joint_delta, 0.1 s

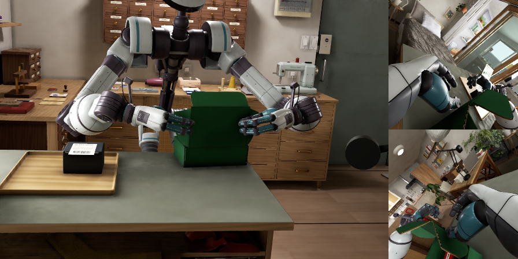R joints 64 36 -22 88 102 -57 30, 809 -139 1028, -21 95 -24, 98 20 -6, 28, tips 21 34 153, 30 82 155, 5 82 154. L joints 74 31 -33 79 111 -60 22, 827 63 1028, -38 -89 -24, -92 38 6, 28, tips 21 -34 153, 30 -82 155, 6 -82 154. Torso joints 435. Base. Camera 2173 -510 1361, -93 27 -24, 27 96 6

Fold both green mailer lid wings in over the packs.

R498501500504499502503501t500500500i500501500m500501500 L502505492502507505499501t500499500i500500500 B500500500
